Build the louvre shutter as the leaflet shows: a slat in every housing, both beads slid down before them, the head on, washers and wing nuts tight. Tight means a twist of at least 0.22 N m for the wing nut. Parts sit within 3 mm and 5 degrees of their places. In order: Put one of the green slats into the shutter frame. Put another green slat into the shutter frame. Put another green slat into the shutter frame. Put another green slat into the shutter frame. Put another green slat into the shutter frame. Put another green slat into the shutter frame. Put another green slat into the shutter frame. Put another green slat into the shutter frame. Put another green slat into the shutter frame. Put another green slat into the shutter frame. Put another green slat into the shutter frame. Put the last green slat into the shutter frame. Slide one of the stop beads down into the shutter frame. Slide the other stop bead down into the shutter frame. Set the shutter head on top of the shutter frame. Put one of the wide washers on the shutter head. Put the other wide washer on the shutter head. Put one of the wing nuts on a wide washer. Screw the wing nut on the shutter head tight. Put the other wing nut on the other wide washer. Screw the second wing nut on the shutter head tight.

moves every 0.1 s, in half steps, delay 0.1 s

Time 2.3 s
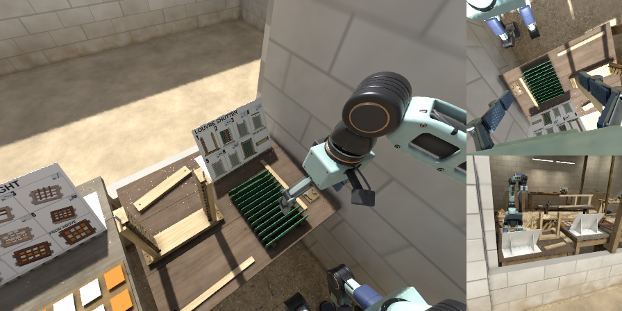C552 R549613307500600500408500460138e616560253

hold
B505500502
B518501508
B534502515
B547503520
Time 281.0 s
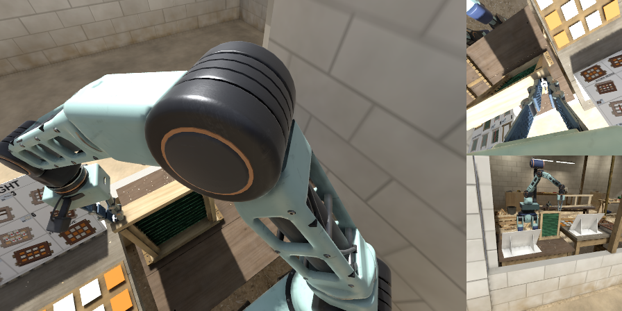C552 R423633305500600501403500476014e499528280

R502506499500612500500
R502506499500606500500
R502506499500568500500
hold
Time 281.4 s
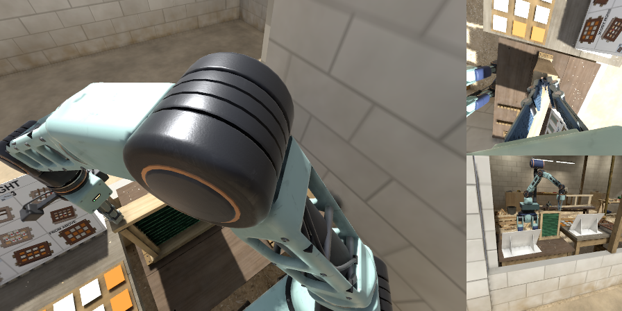C552 R423633305499600501416499554014e498528275

hold
hold
R502504499499502498514
R502504499499502498508
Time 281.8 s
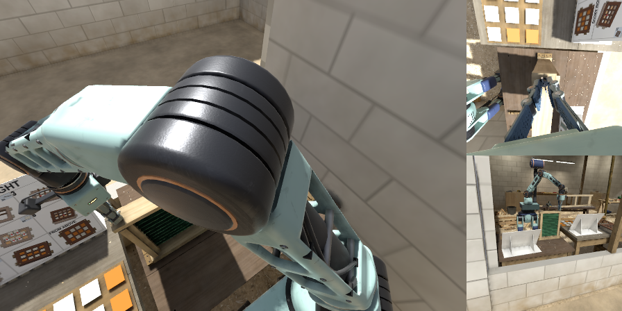C552 R423633305499600501422499563014e497528274

hold
hold
R498488501
R500468503
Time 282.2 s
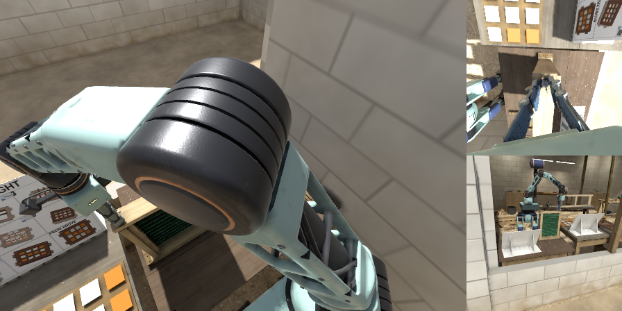C552 R423633305500600500422500563022e497528274

R490464510500500500486
R474484523
R468502524
hold
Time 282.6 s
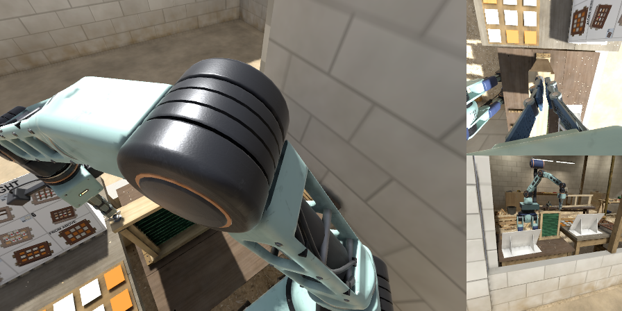C552 R420628308500600500422500563006e497528275

R497500502
hold
R500500500501500502494
hold
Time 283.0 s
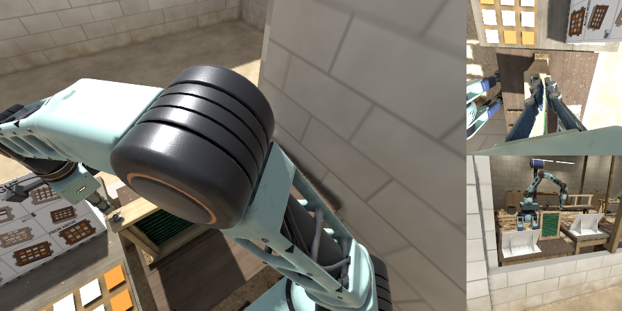C552 R419629309499600500422499563006e495530276

hold
hold
R500506500
R500516500
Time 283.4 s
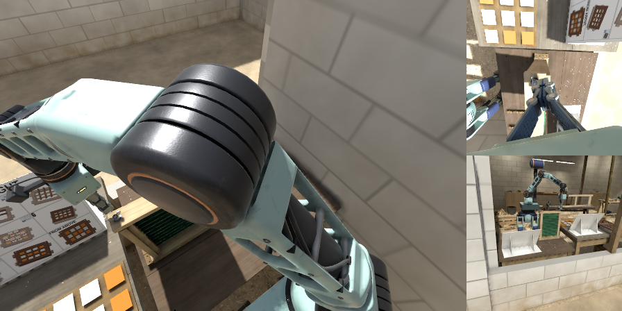C552 R419629309499600501422499563000e495530276

R506518505500492500500
R520510518500478500500
R533502516500468500500
R540500501500464500500
